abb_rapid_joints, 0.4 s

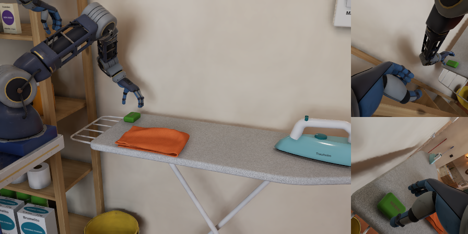R joints 30 58 42 93 100 -74 -42, 737 -262 958, 0 0 -100, 0 -100 0, 74, tips 13 -4 104, 17 83 105, 3 82 105, -11 83 102. L joints -73 -21 -24 126 126 -45 -113, 519 -55 1295, 17 -3 -98, -97 18 -18, 31, tips 12 -18 104, 18 -61 105, 3 -61 105, -11 -61 103. Torso joints 628. Camera -602 -962 1465, 88 32 -36, 35 -94 0
T_ROB_R: MoveAbsJ [29.6,57.9,42.1,92.6,99.6,-73.9,-41.7], vmax, fine, tool0;
T_ROB_R: g_MoveTo 74.1;
T_ROB_R: Set_thumb [12.7,-4.3,104.5];
T_ROB_R: Set_index [17.4,82.7,105.5];
T_ROB_R: Set_middle [3.5,82.3,105.1];
T_ROB_R: Set_ring [-10.8,82.7,102.2];
T_ROB_L: MoveAbsJ [-73.2,-20.6,-24.4,125.5,126.4,-44.6,-113.1], vmax, fine, tool0;
T_ROB_L: g_MoveTo 30.8;
T_ROB_L: Set_thumb [12.4,-17.7,104.0];
T_ROB_L: Set_index [17.8,-61.4,105.0];
T_ROB_L: Set_middle [3.3,-60.8,105.2];
T_ROB_L: Set_ring [-10.8,-61.3,102.6];
Set_torso [628.3];

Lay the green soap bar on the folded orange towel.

T_ROB_R: MoveAbsJ [29.2,59.7,40.7,93.1,97.8,-72.4,-39.7], vmax, fine, tool0;
T_ROB_R: Set_thumb [12.7,-4.2,104.5];
T_ROB_R: Set_index [17.4,82.9,105.4];
T_ROB_R: Set_middle [3.5,82.5,105.1];
T_ROB_R: Set_ring [-10.8,82.9,102.2];
T_ROB_L: g_MoveTo 30.5;
T_ROB_L: Set_thumb [12.2,-17.5,104.1];
T_ROB_L: Set_index [17.8,-60.8,105.0];
